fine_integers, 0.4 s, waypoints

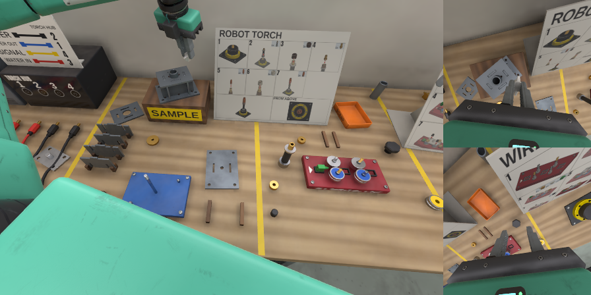R 753 -374 233, -1 0 -100, -10 -99 0, 42. L 634 329 240, 22 -1 -97, -12 -99 -2, 13. Base. Head 21 53. Camera 125 27 554, 56 21 -80, 36 -93 0
75272,-37404,23266,-31373,1614,84,4168,63439,32925,24049,-31121,1947,-3524,1298,0,0,0,3651,9279

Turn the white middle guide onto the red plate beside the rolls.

75280,-37428,23258,-31371,1614,79,4168,61697,22089,24045,-31015,4964,-3536,3,1,18,1,3659,9276
